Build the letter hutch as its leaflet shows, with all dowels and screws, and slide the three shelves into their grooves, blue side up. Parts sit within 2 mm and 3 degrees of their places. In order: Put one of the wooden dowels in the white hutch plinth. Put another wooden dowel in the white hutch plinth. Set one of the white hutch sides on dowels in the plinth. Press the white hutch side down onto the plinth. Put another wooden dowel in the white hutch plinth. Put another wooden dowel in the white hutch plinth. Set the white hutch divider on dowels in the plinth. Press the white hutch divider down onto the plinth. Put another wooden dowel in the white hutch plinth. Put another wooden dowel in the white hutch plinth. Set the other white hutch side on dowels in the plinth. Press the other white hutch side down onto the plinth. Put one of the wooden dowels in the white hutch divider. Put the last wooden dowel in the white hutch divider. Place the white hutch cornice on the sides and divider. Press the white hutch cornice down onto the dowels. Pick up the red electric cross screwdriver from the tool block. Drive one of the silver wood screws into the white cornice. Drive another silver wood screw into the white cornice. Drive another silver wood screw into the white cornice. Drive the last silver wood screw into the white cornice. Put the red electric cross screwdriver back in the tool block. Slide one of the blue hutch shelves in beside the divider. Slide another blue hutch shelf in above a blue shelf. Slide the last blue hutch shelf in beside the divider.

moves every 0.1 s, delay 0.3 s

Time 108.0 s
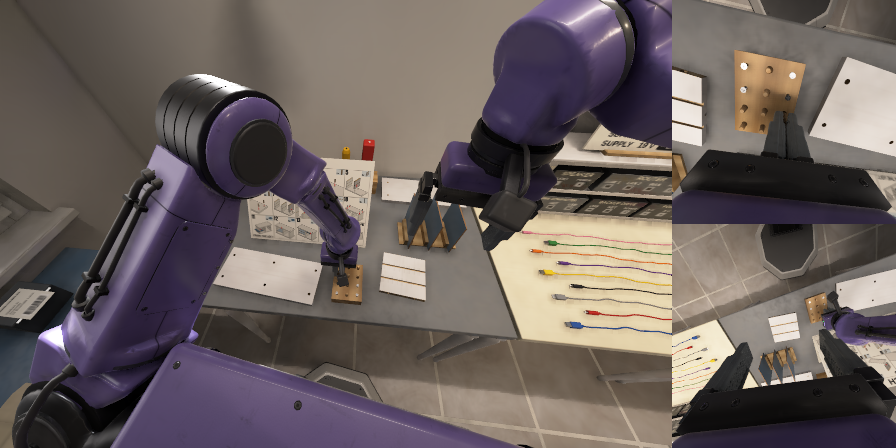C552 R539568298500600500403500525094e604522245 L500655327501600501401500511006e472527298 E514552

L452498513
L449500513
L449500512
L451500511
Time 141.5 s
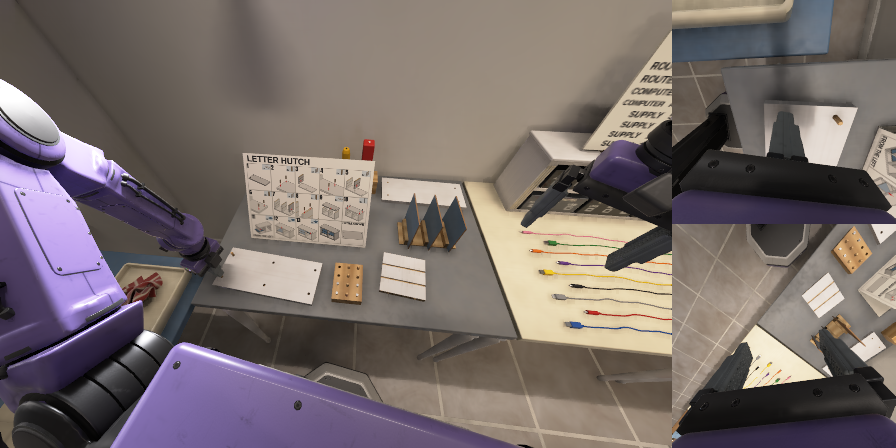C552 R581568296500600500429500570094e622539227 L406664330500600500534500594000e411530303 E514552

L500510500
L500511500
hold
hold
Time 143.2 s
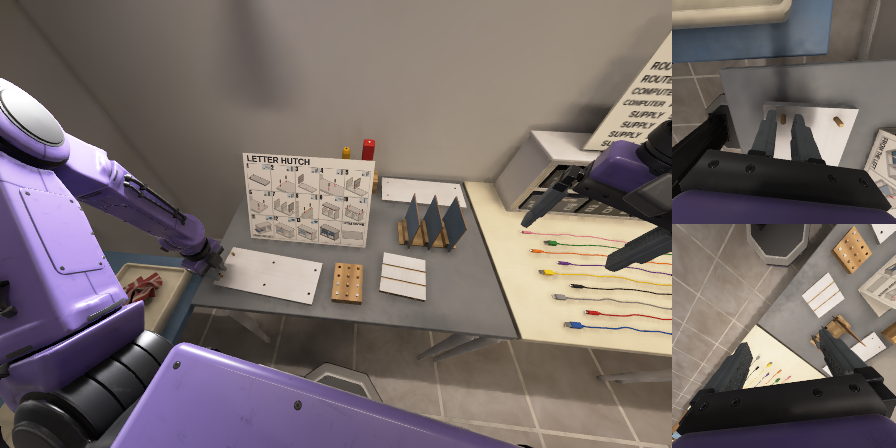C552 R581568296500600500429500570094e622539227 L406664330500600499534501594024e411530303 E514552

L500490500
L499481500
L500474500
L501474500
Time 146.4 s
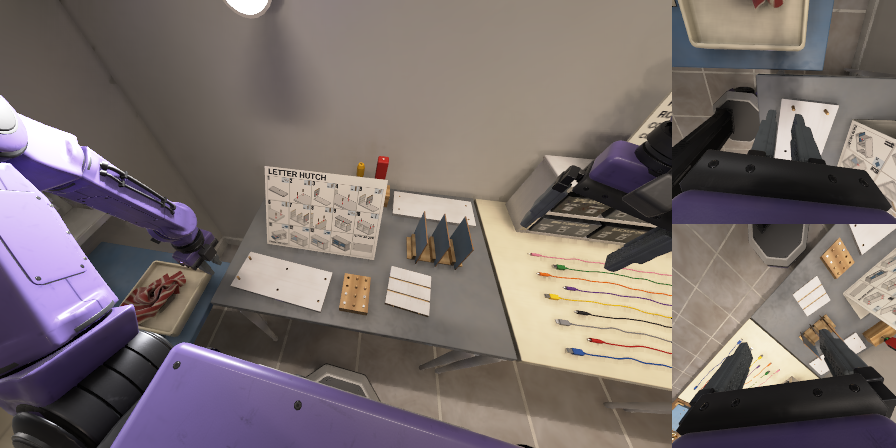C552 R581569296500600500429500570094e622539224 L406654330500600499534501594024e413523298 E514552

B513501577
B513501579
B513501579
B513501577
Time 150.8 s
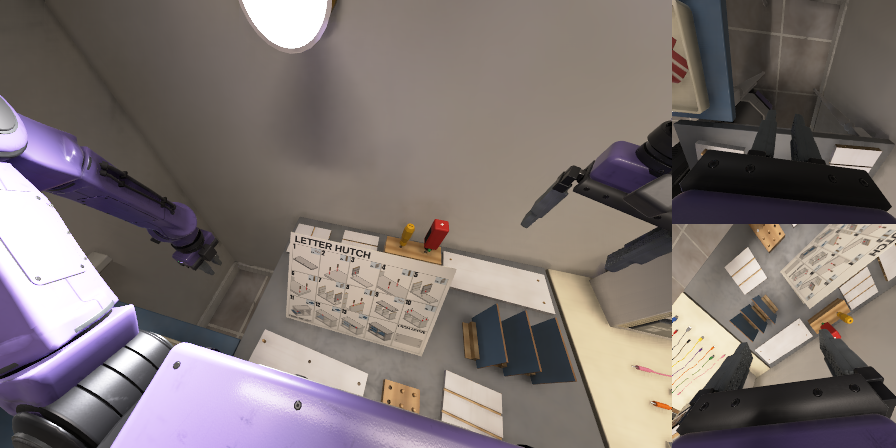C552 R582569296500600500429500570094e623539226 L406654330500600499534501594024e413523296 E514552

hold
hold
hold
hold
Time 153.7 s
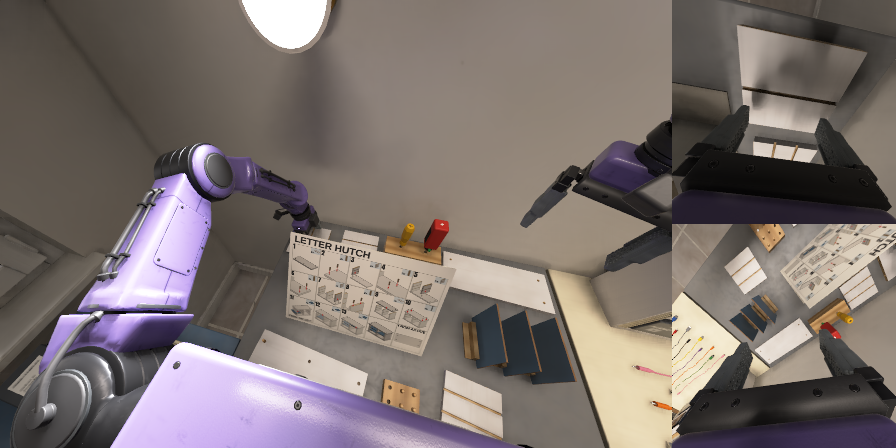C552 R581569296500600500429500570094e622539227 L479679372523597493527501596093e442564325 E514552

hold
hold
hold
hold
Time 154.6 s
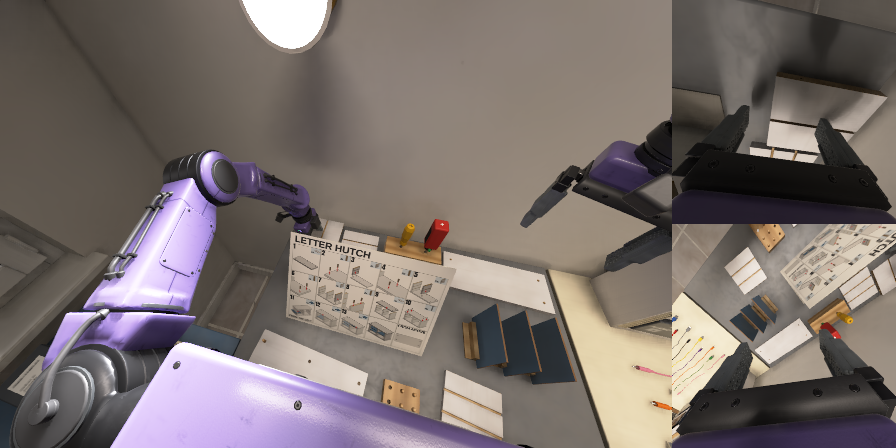C552 R581569296500600500429500570094e622539227 L479681372523597494527500596093e442565325 E514552

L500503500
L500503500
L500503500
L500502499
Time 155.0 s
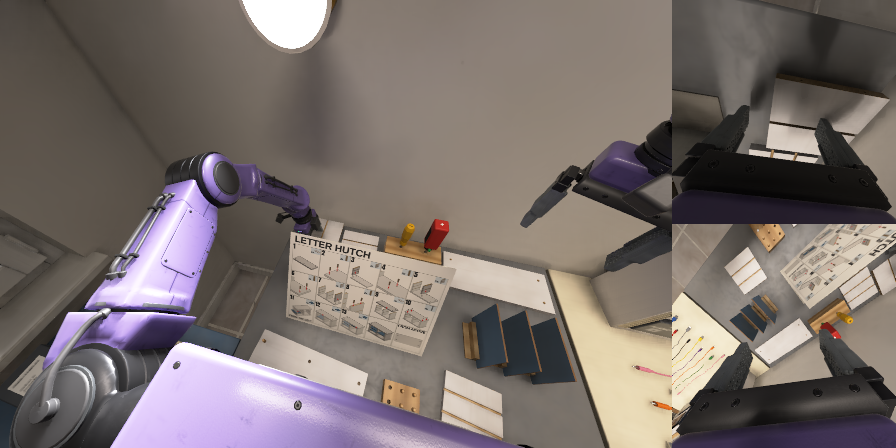C552 R581569296500600500429500570094e622539227 L479682372523597494527500596093e443566325 E514552

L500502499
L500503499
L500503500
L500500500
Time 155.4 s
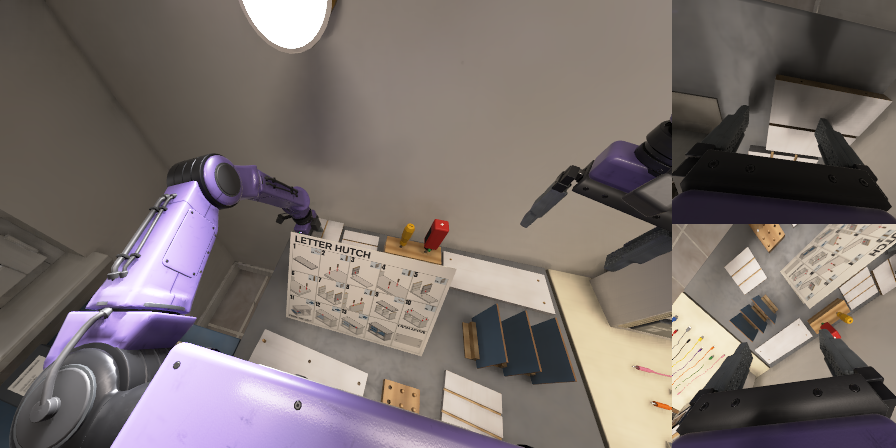C552 R581569296500600500429500570094e622539227 L479683372523597494527500596093e443567325 E514552

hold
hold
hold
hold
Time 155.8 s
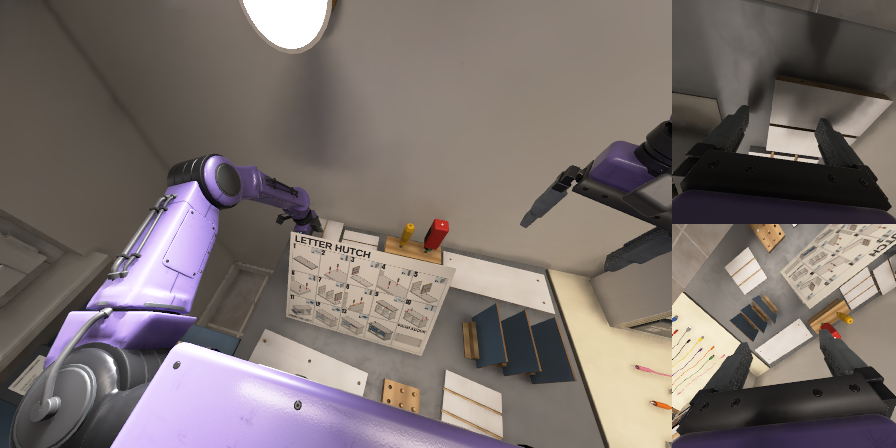C552 R581569296500600500429500570094e622539227 L479683372523597494527499596093e443567325 E514552

hold
L500497500
L500493500
L502489500499500500500
L506488501499500500486
L513491504
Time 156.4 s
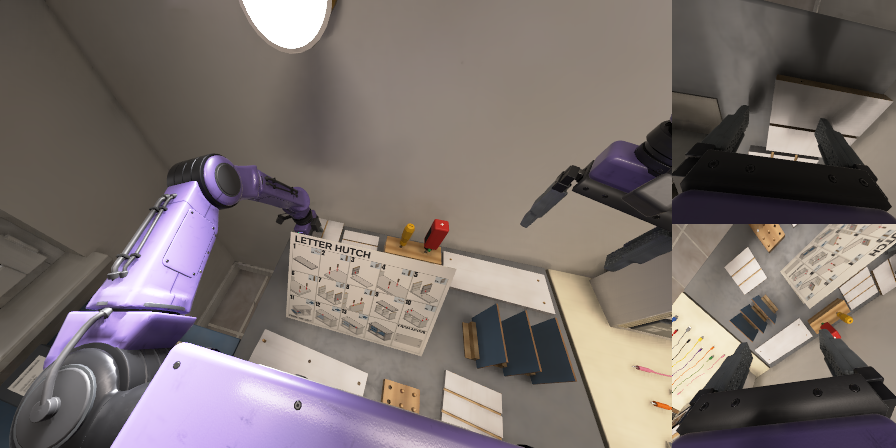C552 R581569296500600500429500570094e622539227 L479683372523597494527500596093e443566325 E514552

L519495508500500500489
L523499510
L523501510500500500493
L520503509
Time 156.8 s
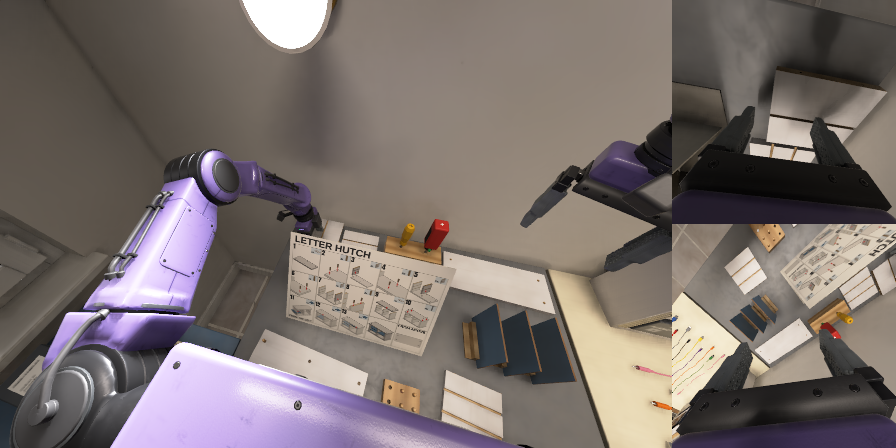C552 R581569296500600500429500570094e622539227 L482679373523597493527501596068e445565325 E514552

L515505507
L509506505
L504506502
L501504501
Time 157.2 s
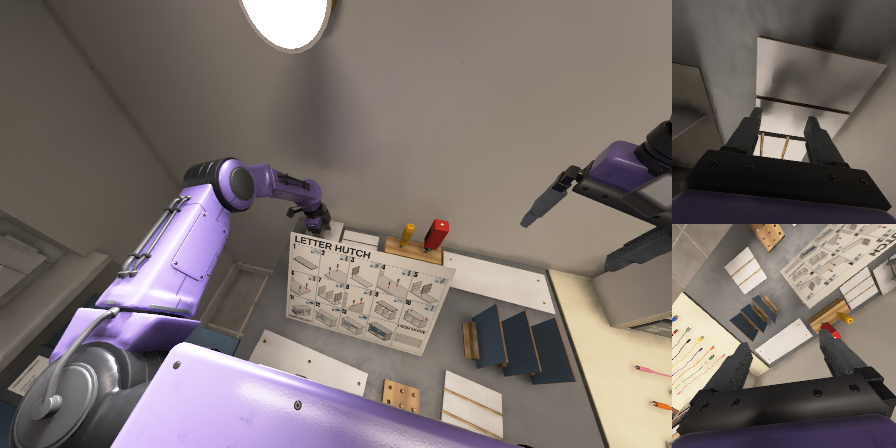C552 R581569296500600500429500570094e622539227 L490679376523597493527501596060e450570324 E514552

L501502500
hold
L500500500
hold
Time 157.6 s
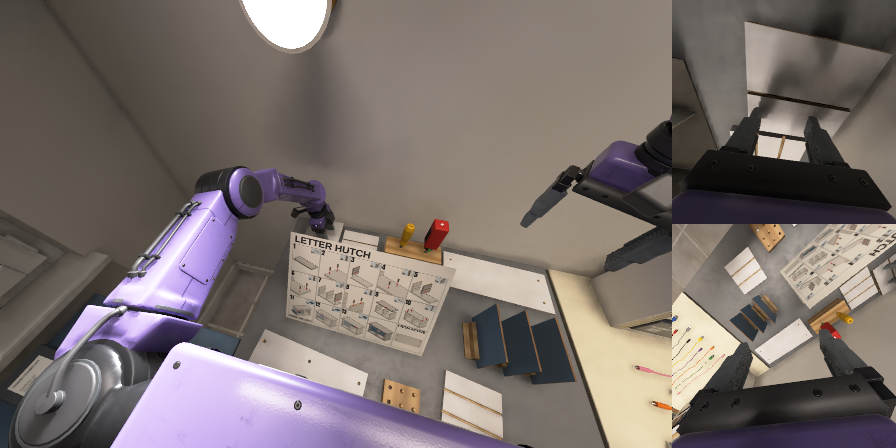C552 R581569296500600500429500570094e622539227 L492681377523597493527501596060e451573324 E514552

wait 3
L500501500
hold
L500502499
L500503499
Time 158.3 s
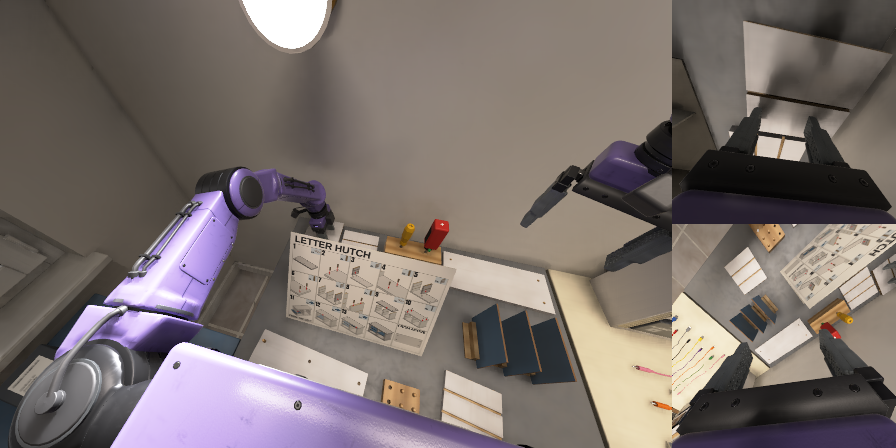C552 R581569296500600500429500570094e622539227 L492681377523597493527501596060e451573324 E514552

L500504499
L500503500
L500502500
L500502500
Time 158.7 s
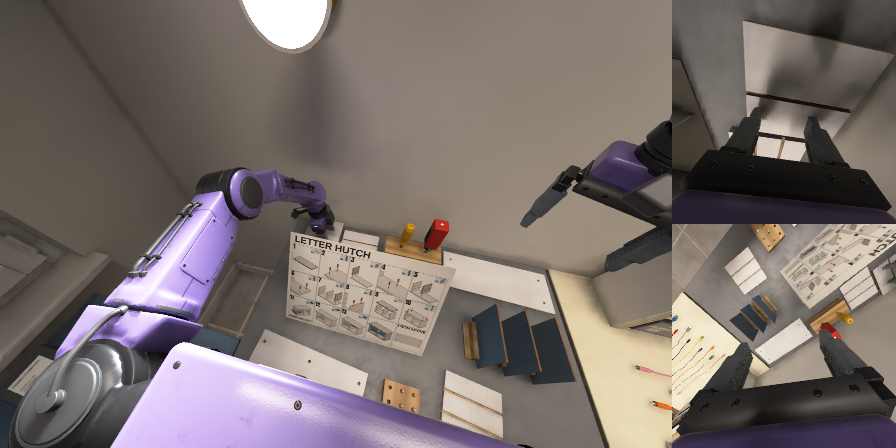C552 R581569296500600500429500570094e622539227 L492682377523597493527501596060e451574324 E514552

hold
hold
hold
hold
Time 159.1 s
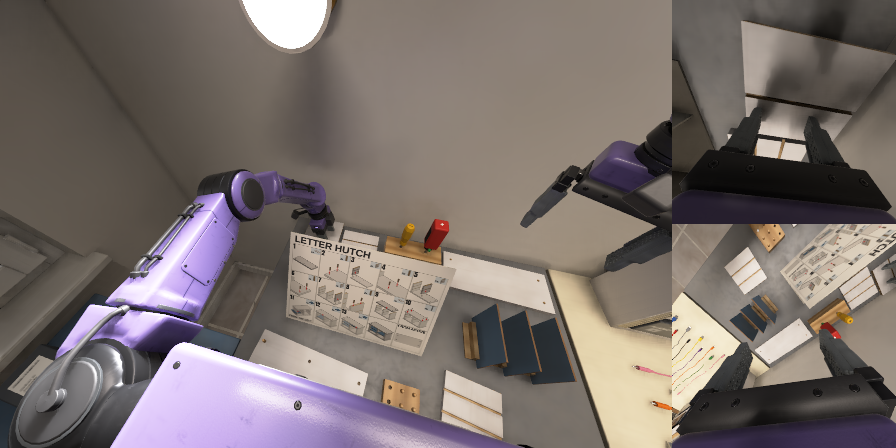C552 R581569296500600500429500570094e622539227 L492683377523597493527500596060e451574325 E514552

L498502500
L495503500
L490503499
L486503498
L483504498
L482504498
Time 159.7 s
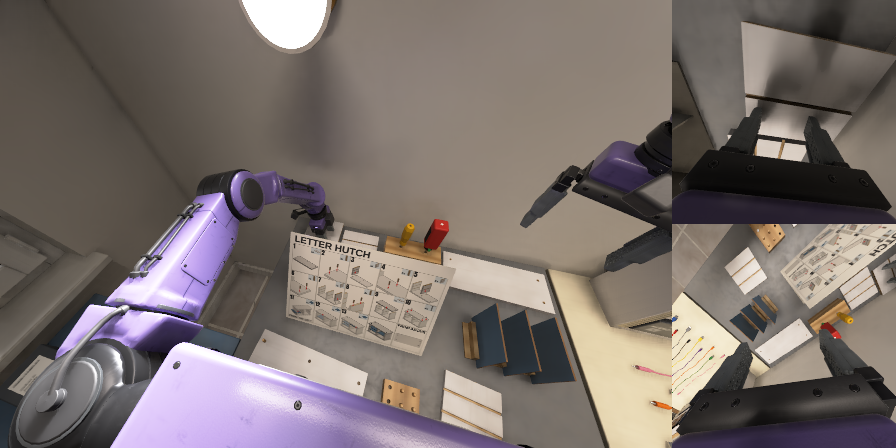C552 R581569296500600500429500570094e622539227 L490683378523597493527500596060e450574325 E514552

L481504498
L481504497
L480503498
L481503498
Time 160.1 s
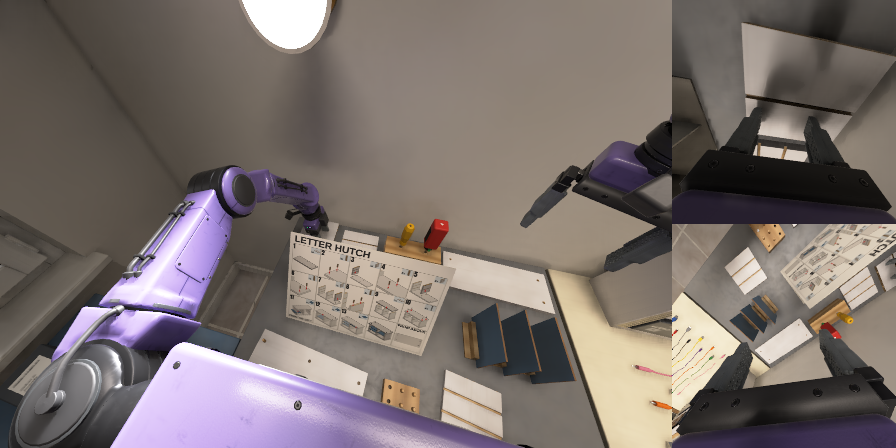C552 R581569296500600500429500570094e622539227 L485683377524597493527500596060e447572325 E514552

L481504498
L481504497
L480503497
L481503498
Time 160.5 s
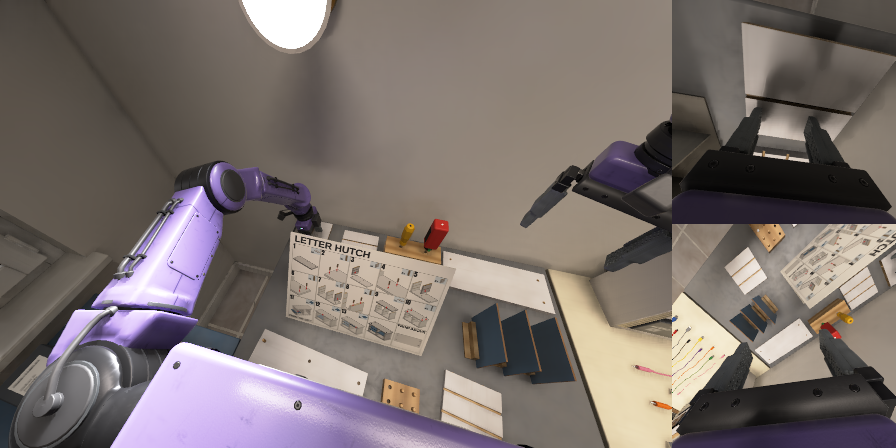C552 R581569296500600500429500570094e622539227 L478683376524597493527500596060e442570326 E514552

L481503498
L481504498
L481504497
L483503498
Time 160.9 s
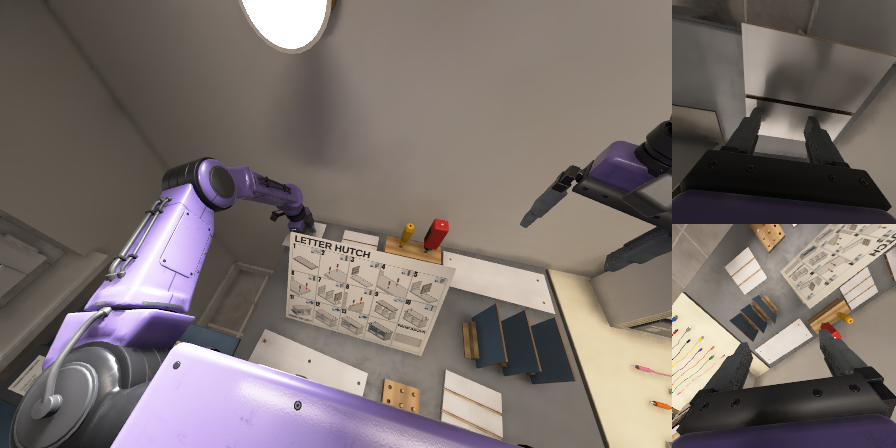C552 R581569296500600500429500570094e622539227 L472683376524597493527500596060e438569326 E514552

L486503498
L490503499
hold
hold
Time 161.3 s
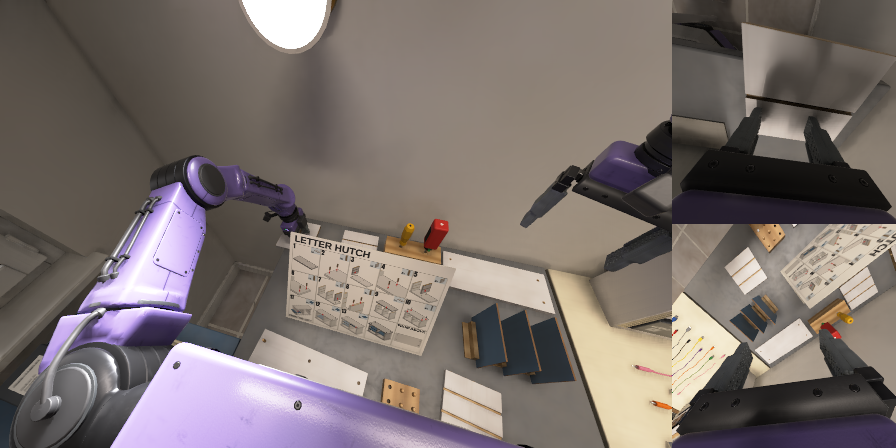C552 R581569296500600500429500570094e622539227 L466683375523597493527500596060e435568326 E514552

hold
hold
L498504497
L496504494
L494504488
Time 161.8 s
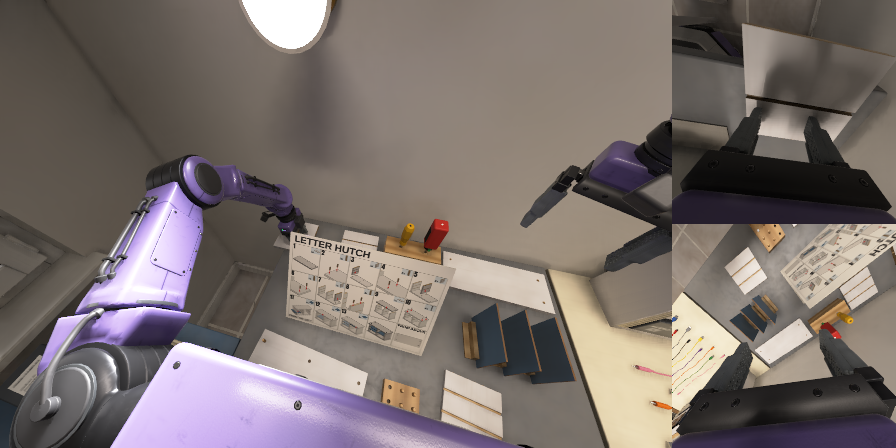C552 R581569296500600500429500570094e622539227 L465683375523597493527500596060e434568325 E514552

L492504483
L492504480
L492503478
L492503477
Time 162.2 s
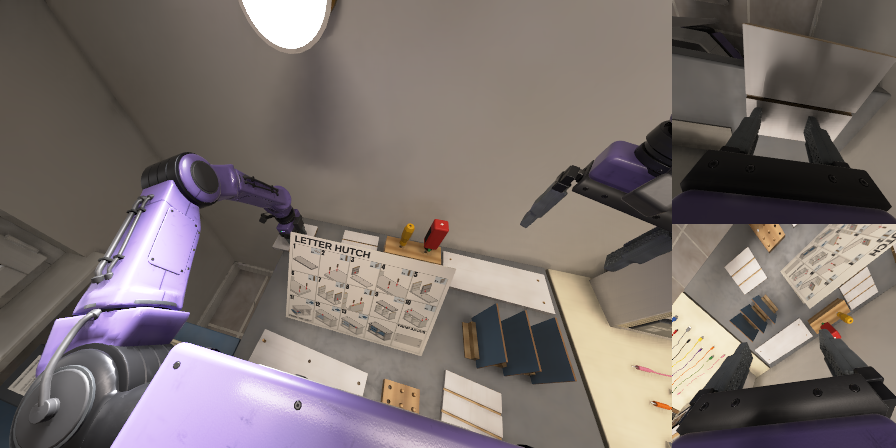C552 R581569296500600500429500570094e622539227 L463683372523597493527500596060e432565325 E514552

L492504476
L493503476
L493503476
L493503476
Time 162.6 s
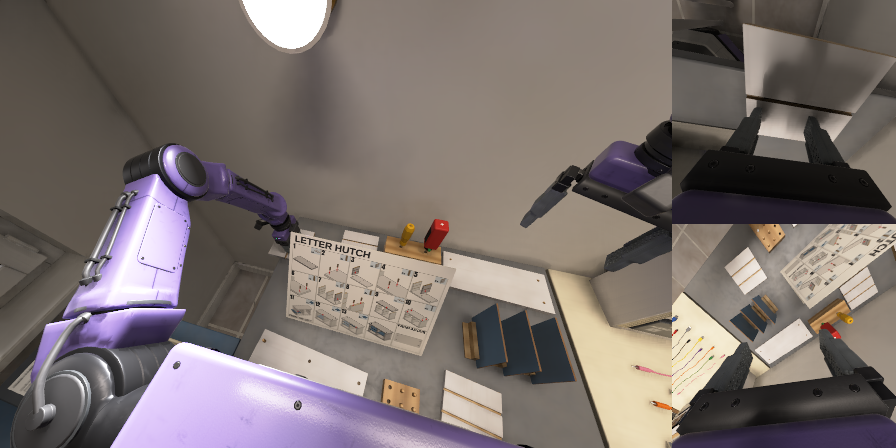C552 R581569296500600500429500570094e622539227 L461683364523597494527500596060e429561324 E514552

L493503477
L494503477
L494503477
L493503476
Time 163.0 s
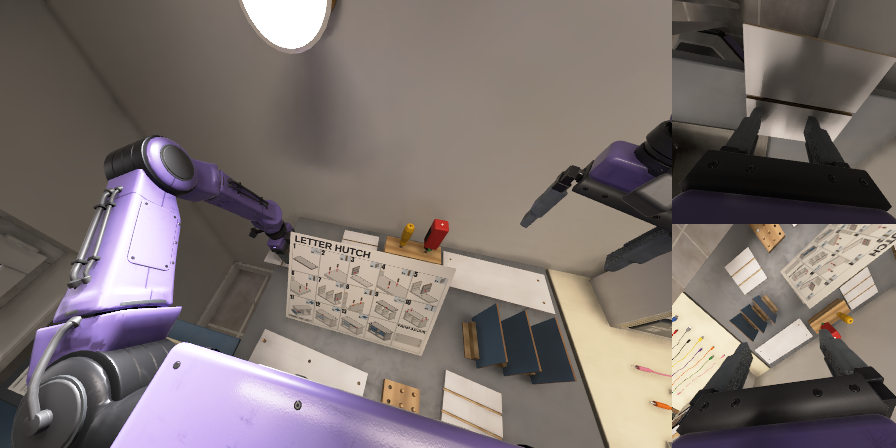C552 R581569296500600500429500570094e622539227 L458683356523597493527500596060e426557322 E514552

L493503476
L493503476
L493503476
L494503477
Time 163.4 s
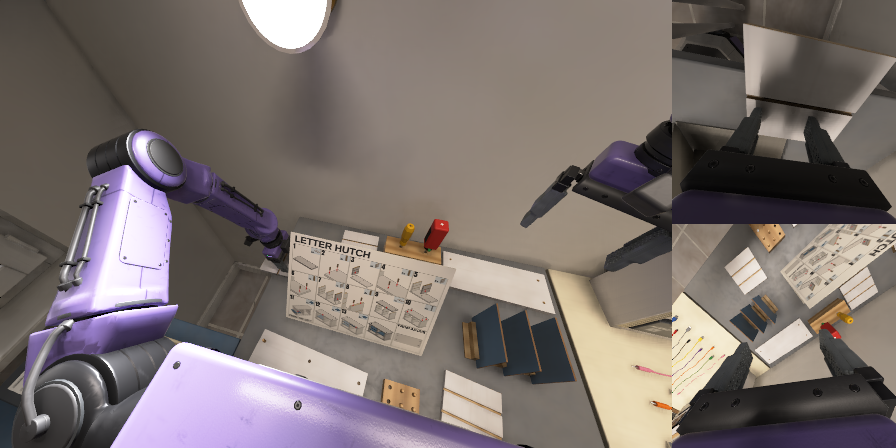C552 R581569296500600500429500570094e622539227 L456683347523597493527500596060e424554321 E514552

L494503477
L494503477
L493503476
L493503476
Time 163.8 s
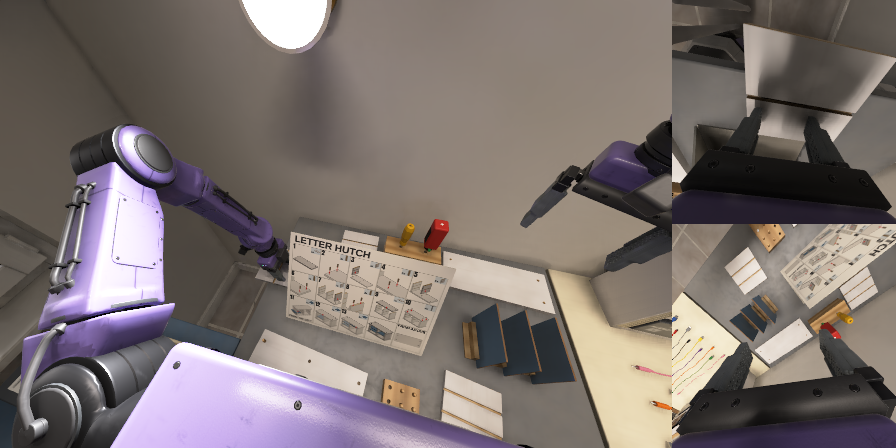C552 R581569296500600500429500570094e622539227 L454683339523597493527500596060e422551320 E514552

L493503476
L494503477
L493503477
L494503477
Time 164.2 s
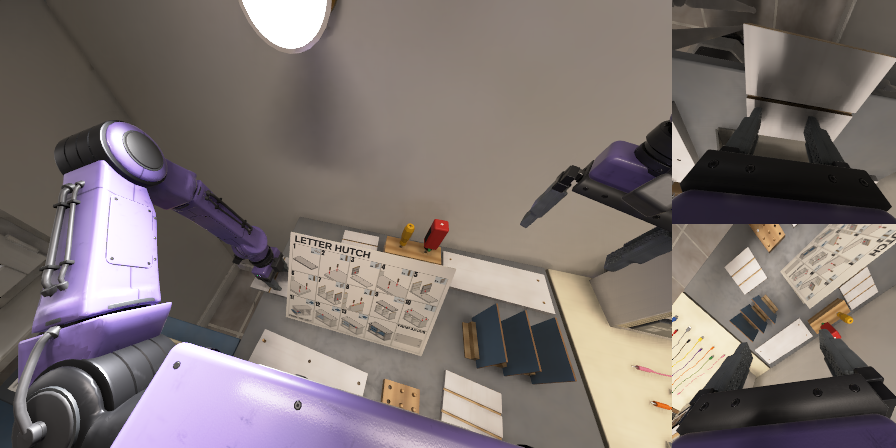C552 R581569296500600500429500570094e622539227 L451683331523597493527500596060e420550319 E514552

L494503477
L494502477
L494502479
L495503483
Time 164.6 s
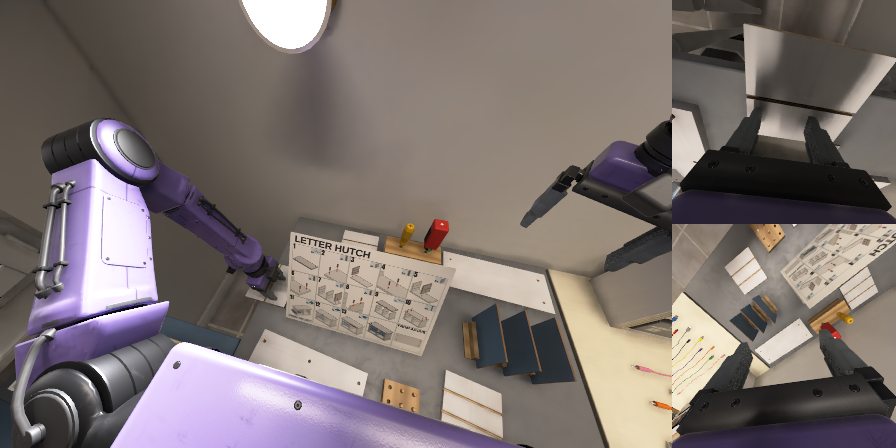C552 R581569296500600500429500570094e622539227 L449683324523597493527500596060e418549318 E514552

L497503489
L498503493
hold
hold
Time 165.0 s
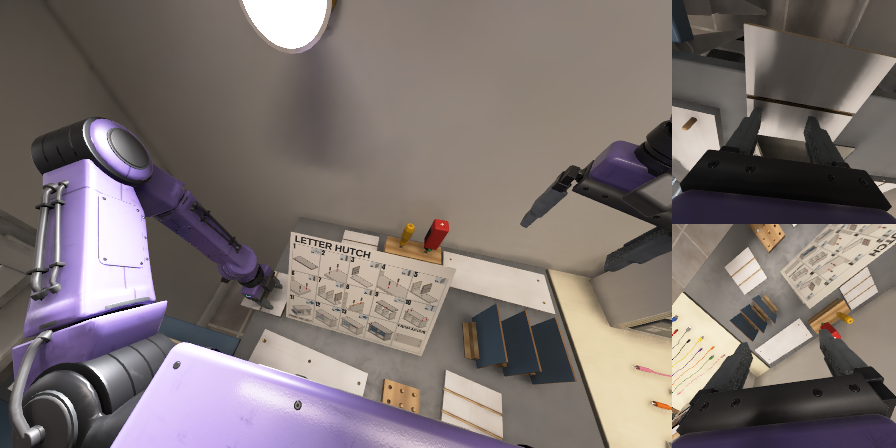C552 R581569296500600500429500570094e622539227 L447683317523597493527500596060e417548317 E514552

hold
L500497499
L500492499
L500482501
L500475504500500500503
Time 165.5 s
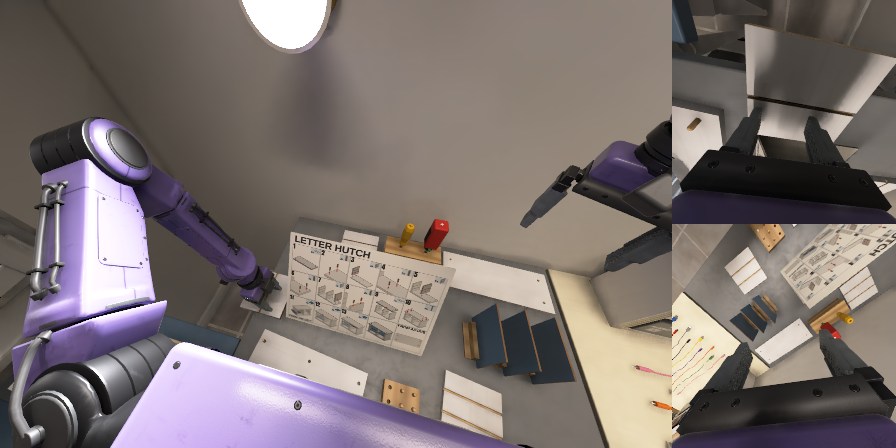C552 R581569296500600500429500570094e622539227 L447683316523597493527500596061e417548317 E514552

L503476513
L504483523500500500494
L506490532
L506495538
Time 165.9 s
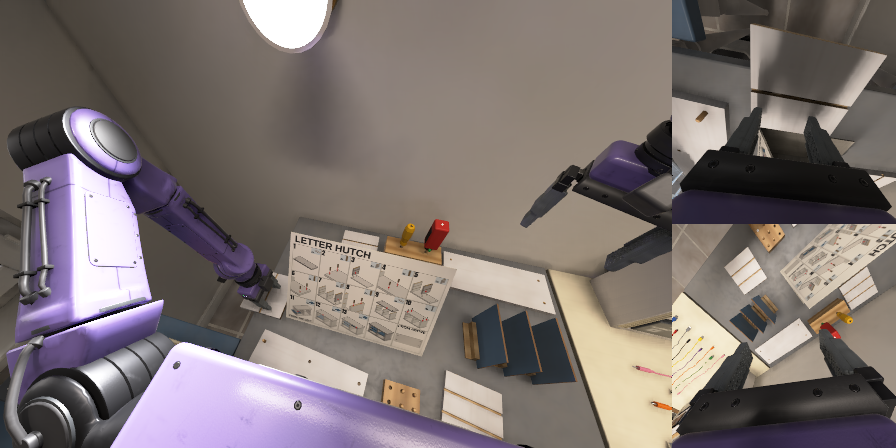C552 R581569296500600500429500570094e622539227 L447676317523597493527500596063e417540313 E514552

L506497539
L505498539500499500497
L506498538
L506498538
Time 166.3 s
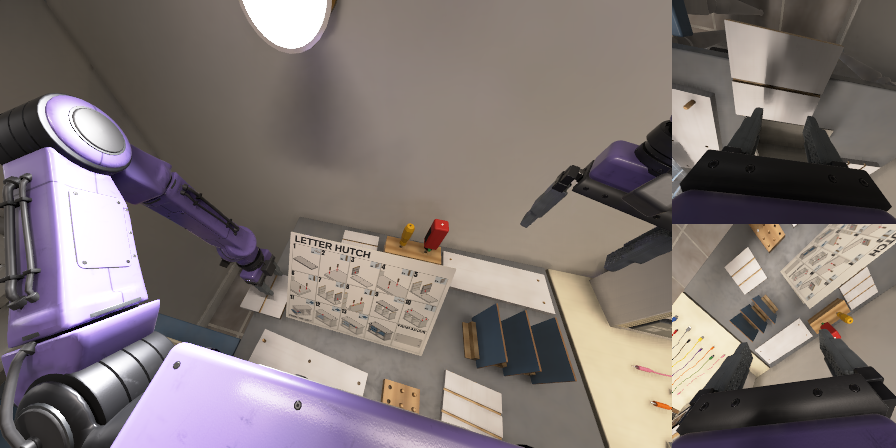C552 R581569296500600500429500570094e622539227 L449673327523597493527500596058e417539313 E514552

L506498539
L506497539500500500497
L508497538
L511496535501500502500
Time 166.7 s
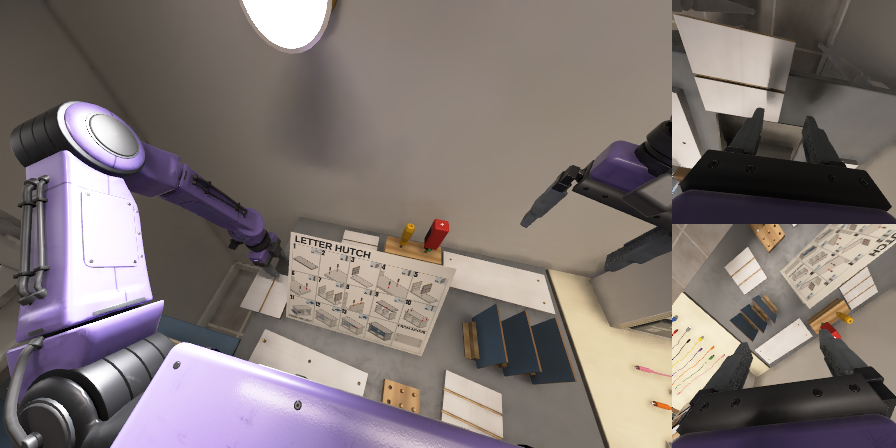C552 R581569296500600500429500570094e622539227 L451672341523597493526501596055e419543315 E514552

L518498531502500505500
L524499527503500508500
L528500525503500509500e549504508
L529501523503500509500
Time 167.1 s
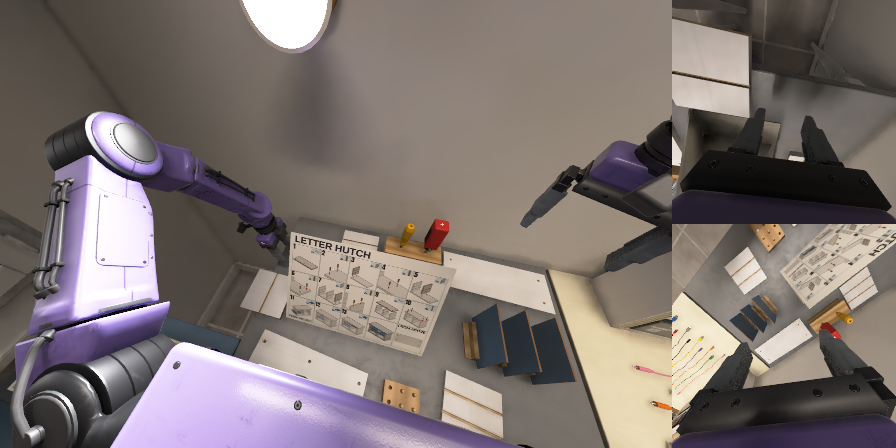C552 R581569296500600500429500570094e622539227 L455671357522597493526501596052e425547319 E514552

L529501524503500509500
L530501523503500509500
L531500520503500508500
L533501513502500507500
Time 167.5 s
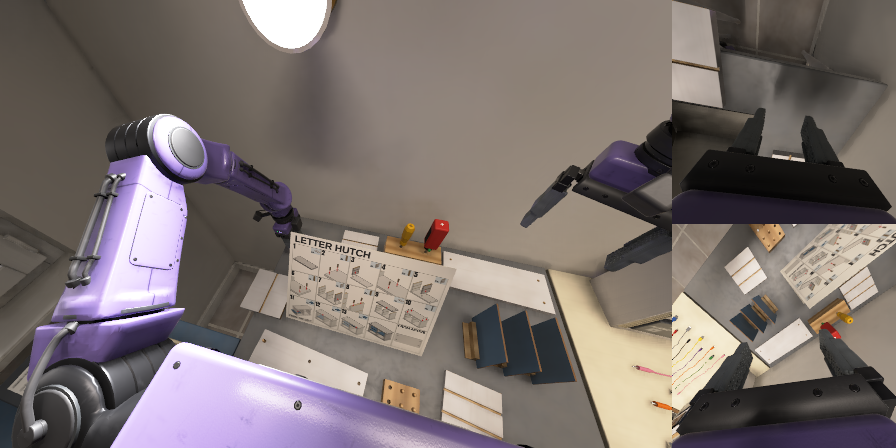C552 R581569296500600500429500570094e622539227 L465671366511599496527501596052e442550321 E514552

L535503504
L537503496
L538503491
L538503489
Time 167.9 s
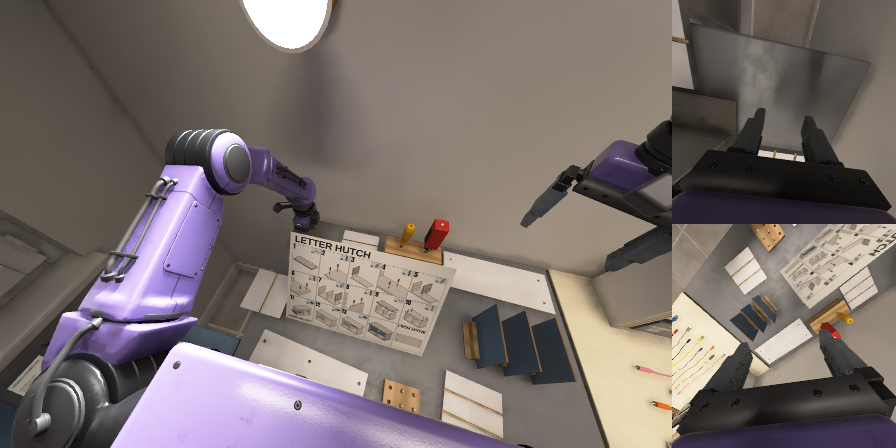C552 R581568296500600500429500570094e622539227 L477671372501600499526501596052e457554321 E514552

L537503489
L538502489
L538502491
L537502491
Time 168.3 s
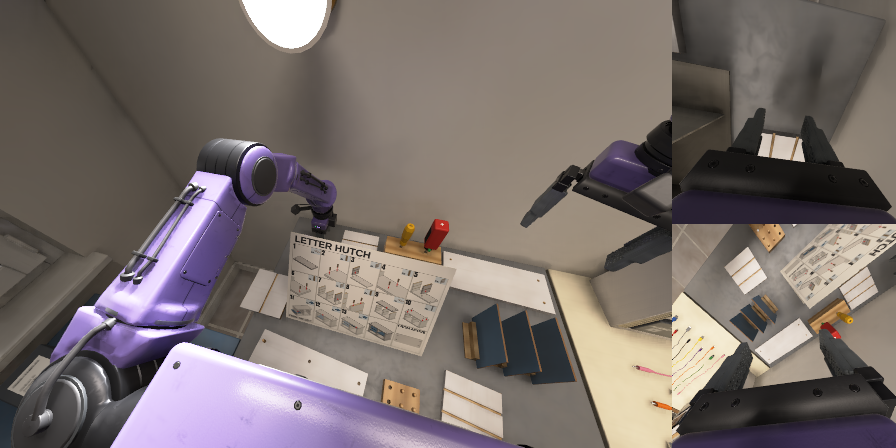C552 R581568296500600500429500570094e622539227 L491672369500600499526501596052e465557319 E514552

L537504490
L536505490
L528511492e512517497
L519517495e507520499
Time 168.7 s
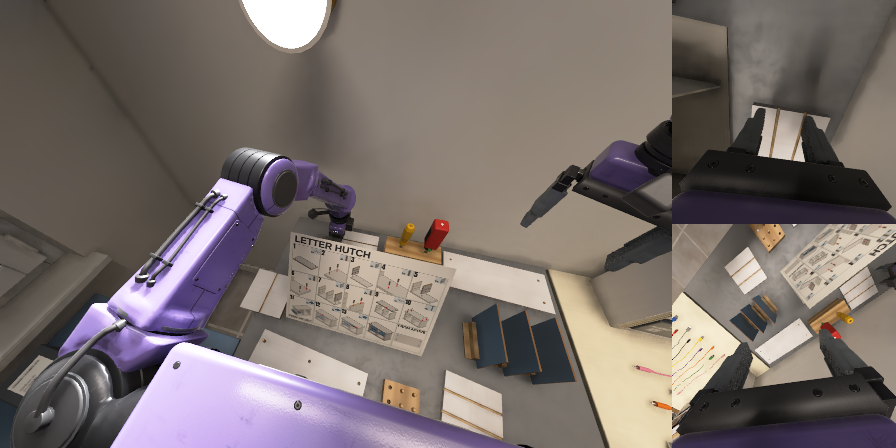C552 R581569296500600500429500570094e622539227 L505673365500600499526501596052e473560316 E514552

L509519498e503520501
L503516499
L500509500
L499504500
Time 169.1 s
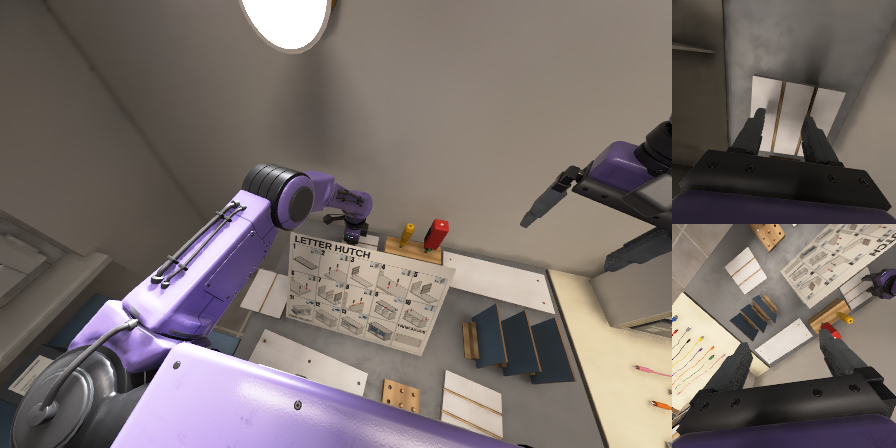C552 R581569296500600500429500570094e622539227 L514677363500600499526501596052e476565315 E514552

hold
hold
hold
hold
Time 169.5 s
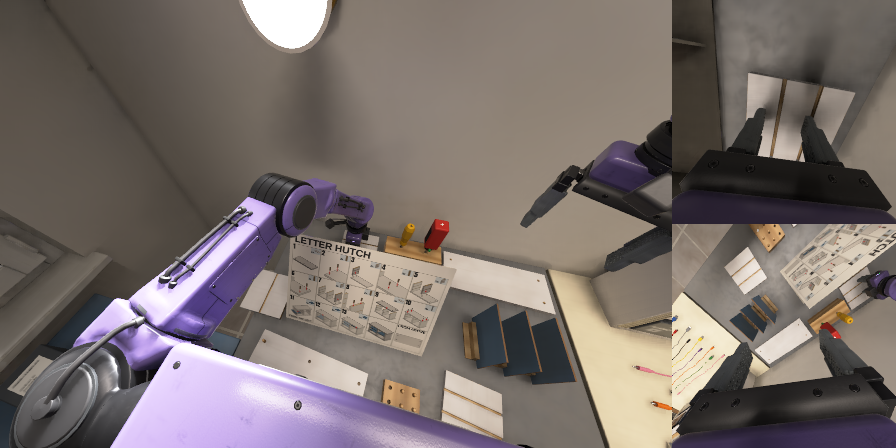C552 R581569296500600500429500570094e622539227 L515681363500600499527501596052e477569315 E514552

L500501500
hold
L500502500
L500502500
L500503500
L500503500
